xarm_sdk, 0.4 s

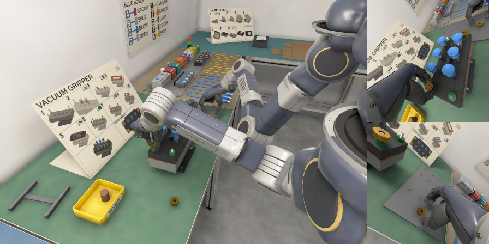R 430 -461 854, 0 0 -100, 99 11 0, 37, tips 15 21 124, 24 73 125, 6 72 125, -10 41 66, -21 39 59. L 500 -76 933, 0 -1 -100, -76 64 -1, 17, tips 15 -30 124, 24 -62 126, 6 -62 125, -10 -42 56, -22 -41 51. Base. Camera 194 401 1411, 32 -75 -57, -92 -40 0
right.set_servo_cartesian([429.7, -461.0, 853.6, 179.8, 0.1, 96.0])
right.set_gripper_position(324)
right.move_thumb(14.8, 21.1, 124.1)
right.move_index(23.8, 73.0, 124.9)
right.move_middle(6.2, 72.4, 125.0)
right.move_ring(-9.7, 40.6, 66.1)
right.move_little(-20.9, 39.4, 59.3)
left.set_servo_cartesian([499.7, -75.7, 933.1, -179.6, -0.2, -130.2])
left.set_gripper_position(153)
left.move_thumb(15.0, -29.9, 123.8)
left.move_index(24.1, -62.2, 125.6)
left.move_middle(5.7, -62.2, 125.2)
left.move_ring(-10.5, -42.4, 55.9)
left.move_little(-22.1, -41.4, 51.1)
base.move(0.0, 0.0, 0.0)

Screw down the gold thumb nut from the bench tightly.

right.set_servo_cartesian([429.6, -461.1, 853.5, 179.8, 0.1, 96.0])
right.move_thumb(14.5, 21.2, 124.8)
right.move_index(23.8, 72.9, 124.9)
right.move_middle(6.3, 72.5, 124.9)
right.move_little(-21.1, 39.5, 59.1)
left.set_servo_cartesian([499.1, -76.0, 932.6, -179.7, -0.2, -130.1])
left.set_gripper_position(157)
left.move_thumb(15.0, -28.7, 123.9)
left.move_index(24.3, -63.2, 125.7)
left.move_middle(5.7, -63.3, 125.3)
left.move_ring(-10.8, -42.7, 55.6)
left.move_little(-21.7, -41.4, 51.0)
